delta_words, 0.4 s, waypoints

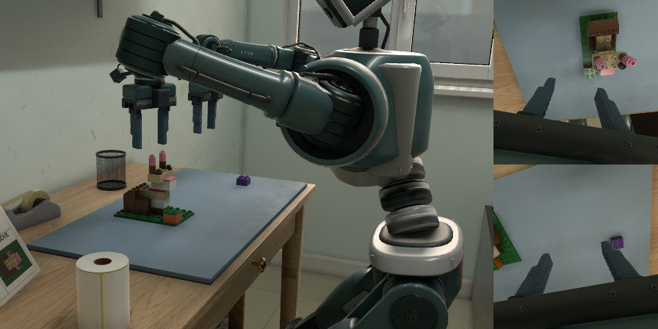R -103 262 1509, -1 100 0, 37 0 93, 73. L -198 243 1204, 0 100 1, 64 0 77, 59. Base. Camera 449, 1 23 97, 100 -4 0

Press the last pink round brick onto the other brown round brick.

R up 1 open 17 L right 1 up 15 near 72 tipnear 1 open 25 B500500500
